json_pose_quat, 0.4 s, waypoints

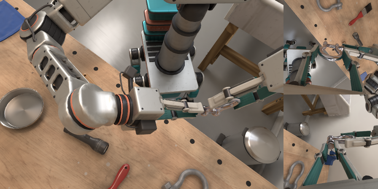R 541 -188 266, -1 94 -34, -10 34 94, 20. L 540 -110 302, 0 -34 -94, 0 -94 34, 72. Camera 673 -385 715, -38 15 -91, 14 98 11
{"right": {"position": [0.541, -0.188, 0.266], "rotation": [0.025, -0.044, 0.818, 0.573], "gripper": 0.020}, "left": {"position": [0.540, -0.110, 0.302], "rotation": [0.172, 0.985, 0.000, -0.002], "gripper": 0.072}}

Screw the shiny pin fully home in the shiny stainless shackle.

{"right": {"position": [0.541, -0.188, 0.267], "rotation": [-0.275, 0.388, 0.721, 0.504], "gripper": 0.000}, "left": {"position": [0.540, -0.110, 0.303], "rotation": [0.173, 0.985, 0.000, -0.001], "gripper": 0.062}}
